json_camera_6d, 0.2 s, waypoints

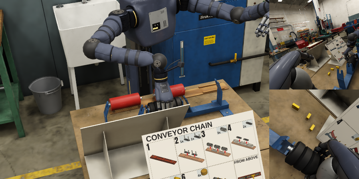R 143 75 1724, -3 61 79, 28 76 -58, 57, tips 15 11 125, 21 83 126, 4 83 126, -12 84 122, -27 80 109. L 574 -260 1734, -50 84 19, 32 -3 95, 96, tips 15 12 123, 21 -106 124, 4 -106 125, -13 -107 122, -28 -104 102. Camera 1079, -7 -84 -53
{"right": {"position": [0.143, 0.075, 1.724], "rotation": [0.958, -0.204, 0.199, 0.283, 0.762, -0.583], "gripper": 0.057, "thumb": [0.015, 0.011, 0.125], "index": [0.021, 0.083, 0.126], "middle": [0.004, 0.083, 0.126], "ring": [-0.012, 0.084, 0.122], "little": [-0.027, 0.080, 0.109]}, "left": {"position": [0.574, -0.260, 1.734], "rotation": [-0.807, -0.534, 0.252, 0.316, -0.030, 0.948], "gripper": 0.096, "thumb": [0.015, 0.012, 0.123], "index": [0.021, -0.106, 0.124], "middle": [0.004, -0.106, 0.125], "ring": [-0.013, -0.107, 0.122], "little": [-0.028, -0.104, 0.102]}}

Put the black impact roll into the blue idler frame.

{"right": {"position": [0.142, 0.075, 1.725], "rotation": [0.959, -0.205, 0.197, 0.283, 0.754, -0.593], "gripper": 0.060, "thumb": [0.015, 0.010, 0.125], "index": [0.021, 0.085, 0.126], "middle": [0.004, 0.086, 0.126], "ring": [-0.012, 0.086, 0.122], "little": [-0.027, 0.081, 0.109]}, "left": {"position": [0.574, -0.261, 1.734], "rotation": [-0.809, -0.531, 0.251, 0.314, -0.030, 0.949], "gripper": 0.096, "thumb": [0.015, 0.012, 0.123], "index": [0.021, -0.106, 0.124], "middle": [0.004, -0.106, 0.125], "ring": [-0.013, -0.107, 0.122], "little": [-0.028, -0.104, 0.102]}}
